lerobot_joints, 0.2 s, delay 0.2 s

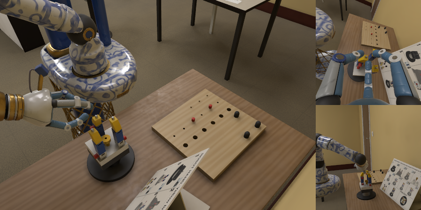R joints 87 46 52 91 18 88 -21, 408 -186 253, 16 85 -50, 96 -25 -13, 25, tips 0 -21 146, 17 10 147, -18 10 146. Torso joints 570. Base. Camera 873 -322 704, -54 45 -71, 66 75 -2
{"j1.pos": 86.6, "j2.pos": 45.8, "j3.pos": 52.3, "j4.pos": 90.9, "j5.pos": 17.8, "j6.pos": 87.8, "j7.pos": -21.2, "grip.pos": 17, "thumb_x.pos": 0.0, "thumb_y.pos": -20.5, "thumb_z.pos": 146.2, "index_x.pos": 17.3, "index_y.pos": 9.9, "index_z.pos": 146.7, "middle_x.pos": -17.7, "middle_y.pos": 10.0, "middle_z.pos": 146.2, "t1.pos": 570.4, "forward.pos": 0.0, "left.pos": 0.0, "turn_left.pos": 0.0}

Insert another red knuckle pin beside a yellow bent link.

{"j1.pos": 75.2, "j2.pos": 27.6, "j3.pos": 51.4, "j4.pos": 95.5, "j5.pos": 17.9, "j6.pos": 82.8, "j7.pos": 3.9, "grip.pos": 17, "thumb_x.pos": 0.0, "thumb_y.pos": -20.4, "thumb_z.pos": 146.1, "index_x.pos": 17.5, "index_y.pos": 10.0, "index_z.pos": 146.7, "middle_x.pos": -17.7, "middle_y.pos": 10.1, "middle_z.pos": 146.1, "t1.pos": 570.1, "forward.pos": 0.0, "left.pos": -0.1, "turn_left.pos": 0.0}
